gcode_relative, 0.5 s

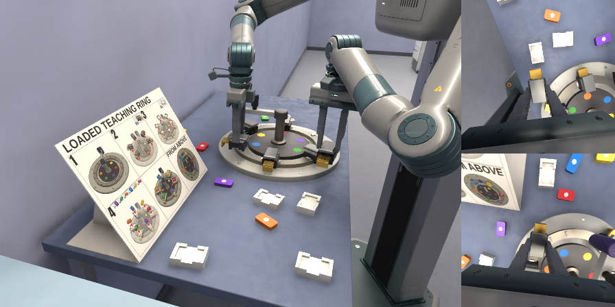R 530 -106 102, 1 0 -100, -44 -90 -1, 38. L 312 88 146, 0 1 -100, 79 -62 -1, 38. Base. Camera 731 849 546, -16 -87 -46, -98 18 1

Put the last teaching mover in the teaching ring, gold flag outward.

T1 G91 G1 X-12.5 Y-42.5 Z-10.3 A0.1 B0.2 C18.4 S28.9
T2 G91 G1 X-25.9 Y-79.3 Z3.1 A0.1 B-0.2 C35.4 S28.8
